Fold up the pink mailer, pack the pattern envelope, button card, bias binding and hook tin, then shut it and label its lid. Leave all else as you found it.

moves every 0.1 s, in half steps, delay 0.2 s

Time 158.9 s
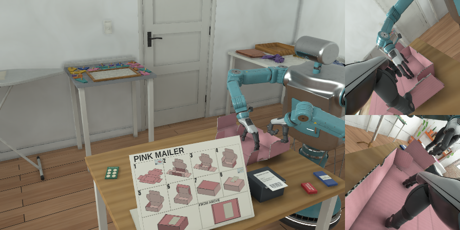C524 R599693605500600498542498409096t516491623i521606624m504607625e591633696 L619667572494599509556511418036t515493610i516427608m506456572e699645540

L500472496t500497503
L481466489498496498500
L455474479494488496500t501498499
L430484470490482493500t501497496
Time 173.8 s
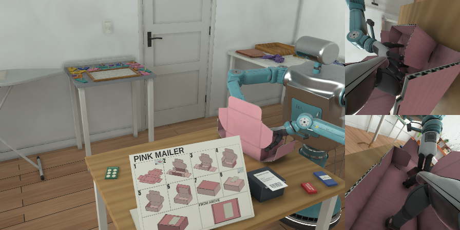C524 R600693604500600498542498409096t516490622i521606624m504606625e591633696 L610682574449579466556501417000t514461623i521449626m504450625e710654539

R496518506t499509504i500494502
R500504506504496500500t499516503i500488501m500489501 L500516502
R505486508504492500500t499518502i500485501m500487500 L502518502
R504456504504492500500t500511500i500489500m500488500
R502424500t500507499i500490500m500490500e500456500
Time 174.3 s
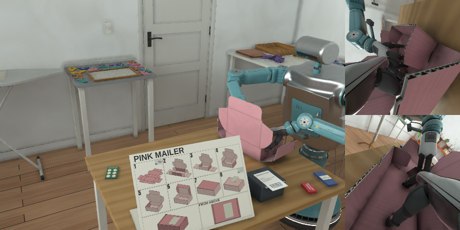C524 R600692605500600499543499410093t515494625i521600626m504604625e591633696 L610682574448579466556501417000t514461624i521449626m504450625e710654539

R502406500t500508499i500489500m500488500e502446502 L500516500
R498398502500500500500t500511500i500490500m500488500e504444504
R489398511498504498500t500511500i500489500m500488500
R478408526496508494500t500510500i500490500m500488500
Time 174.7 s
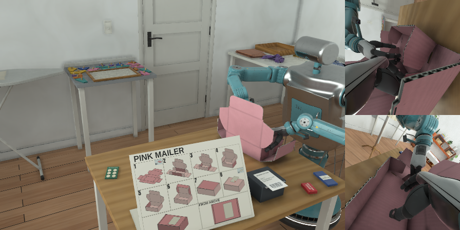C524 R601679605500600500546500411062t515509625i521585626m504588625e591626696 L610682574448579466556501417000t515461624i521449626m504450625e710654539

R461438551491516489500t500502500i500494500m500495500
R443470572489522485500t500502500i500496500m500495500
R433490585487526483500t500502499i500496499m500498499e495516607
R432498589487526483500t501513498i500490498m500495499
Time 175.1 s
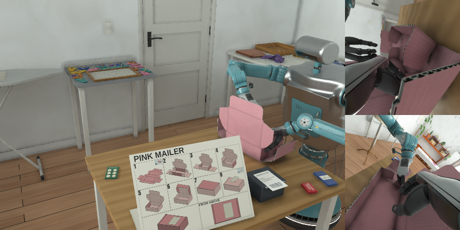C524 R597660611503600496540495409038t515521625i521573626m504574625e591619704 L610682574448579466556501417000t515461624i521449626m504450625e710654539

R432500589487526481500t500500499i500499500m500499500
R432502589487526481500t500506499i500497499m500498500
R435506584487528481500t499495501i500505501m500500501e519524583
R439512580487528481500t500497501e523522575
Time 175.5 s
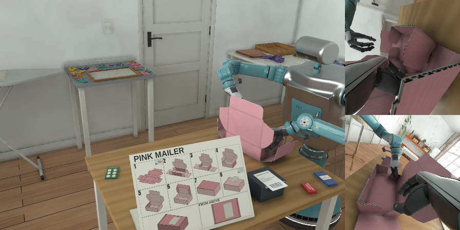C524 R583658629514598484521481404026t516527623i521566625m504571625e591624726 L610682574448579466556501417000t515461624i521449626m504450625e710654539

R447524574487526481500e524526567
R454536563489526479500
R467552544490526477500
R480564527488524475500
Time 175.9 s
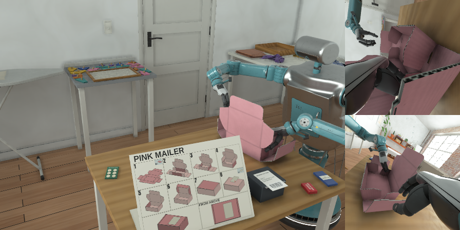C524 R571660646523593470498470405032t515523624i521570625m504571626e596629743 L610682574448579466556501417000t515461624i521449626m504450625e710654539

R493570509488522475500
R500568496490520477500
R504546494495512486500
hold
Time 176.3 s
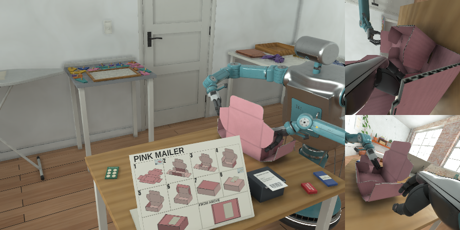C524 R567672652533584457475464410033t515523624i521570625m504571626e600637750 L610682574448579466556501417000t515461624i521449626m504450625e710654539

hold
R500502498500500500500
hold
hold
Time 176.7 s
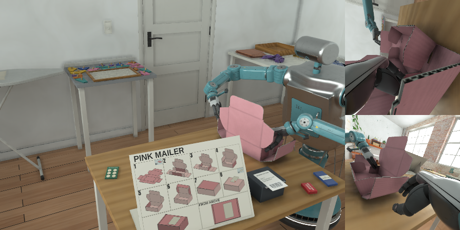C524 R568677651535581454468464412033t515523624i521570625m504571626e600639750 L610682574449579466556501417000t515461624i521449626m504450625e710654539

R511502485
R522504471498498500500
R520502467492492505500
R512496471486484507500
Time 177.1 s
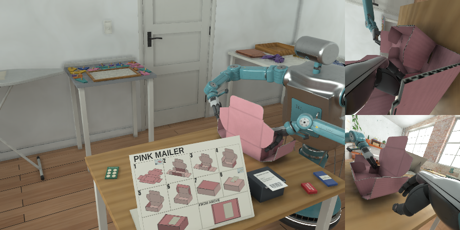C524 R569678650536581453468464412033t515523624i521570625m504571626e600640750 L610682574449579466556501417000t515461624i521449626m504450625e710654539

R507496480483478509500
R505498486481478511500
R505500486481478513500e498540476
R505500486481478513500e498544472
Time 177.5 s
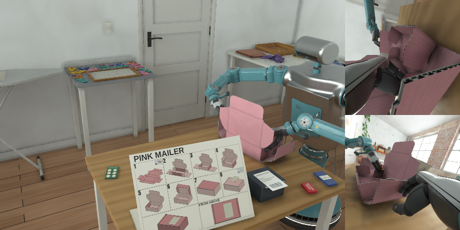C524 R572677644537579450479455413033t515523624i521570625m504571626e598643746 L610683574449579466556501417000t515461624i521449626m504450625e710654539

R505502486481478511500i501501500e498542470
R507502486481478511500e498538468
R507502484481480513500e500538466
R507502484481480513500i500501500e502536462
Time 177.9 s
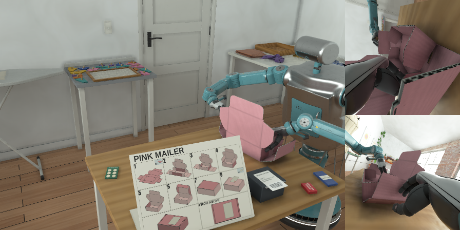C524 R573677641538575445498442419033t515523624i521570625m504571626e598651740 L610683574449579466556501417000t515461624i521449626m504450625e710654539

R507504484481480513500e501534458
R505504484481480513500e501532456
R505504482483480515500e503530456
R507506482483482515500
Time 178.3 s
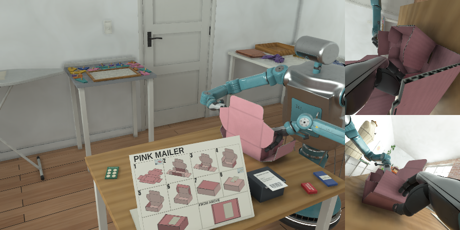C524 R575676638539570440516431429033t515522624i521571625m504571626e598659733 L610682574449579466556501417000t515461624i521449626m504450625e710654539

R507506482481482515500
R507506482481482515500
R517510477487490511500
R524514472
